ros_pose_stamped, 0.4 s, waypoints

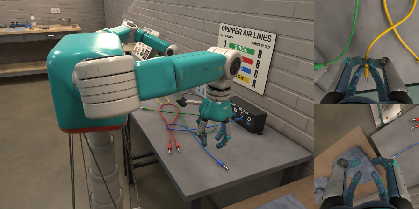R 335 -441 249, -1 0 -100, 91 42 -1, 37, tips 0 -25 124, 25 0 123, 0 25 123, -25 0 123. L 440 454 69, -1 7 -100, -74 -67 -4, 11, tips 0 9 121, 9 0 120, 0 -15 122, -14 0 122. Base. Camera 90 -937 614, 17 88 -44, 98 -18 0
right_pose: {position: {x: 0.3349, y: -0.4410, z: 0.2489}, orientation: {x: -0.541, y: -0.841, z: 0.003, w: 0.002}}
right_gripper: {position: 0.0367}
right_thumb: {thumb_x: 0.0000, thumb_y: -0.0252, thumb_z: 0.1235}
right_index: {index_x: 0.0251, index_y: 0.0000, index_z: 0.1234}
right_middle: {middle_x: 0.0000, middle_y: 0.0249, middle_z: 0.1232}
right_ring: {ring_x: -0.0252, ring_y: 0.0000, ring_z: 0.1233}
left_pose: {position: {x: 0.4396, y: 0.4541, z: 0.0686}, orientation: {x: -0.914, y: 0.403, z: 0.018, w: 0.030}}
left_gripper: {position: 0.0109}
left_thumb: {thumb_x: 0.0000, thumb_y: 0.0092, thumb_z: 0.1205}
left_index: {index_x: 0.0095, index_y: 0.0000, index_z: 0.1199}
left_middle: {middle_x: 0.0000, middle_y: -0.0150, middle_z: 0.1222}
left_ring: {ring_x: -0.0140, ring_y: 0.0000, ring_z: 0.1224}
base: {forward: 0.0000, left: 0.0000, turn_left: 0.000}

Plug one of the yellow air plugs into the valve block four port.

right_pose: {position: {x: 0.3346, y: -0.4412, z: 0.2488}, orientation: {x: -0.541, y: -0.841, z: 0.002, w: 0.003}}
right_thumb: {thumb_x: 0.0000, thumb_y: -0.0251, thumb_z: 0.1237}
right_index: {index_x: 0.0256, index_y: 0.0000, index_z: 0.1233}
right_middle: {middle_x: 0.0000, middle_y: 0.0248, middle_z: 0.1233}
right_ring: {ring_x: -0.0255, ring_y: 0.0000, ring_z: 0.1237}
left_pose: {position: {x: 0.4575, y: 0.3791, z: 0.0682}, orientation: {x: -0.747, y: 0.664, z: 0.005, w: 0.040}}
left_gripper: {position: 0.0000}
left_thumb: {thumb_x: 0.0000, thumb_y: -0.0143, thumb_z: 0.1021}
left_index: {index_x: -0.0217, index_y: 0.0000, index_z: 0.0919}
left_middle: {middle_x: 0.0000, middle_y: 0.0231, middle_z: 0.0898}
left_ring: {ring_x: 0.0235, ring_y: 0.0000, ring_z: 0.0894}
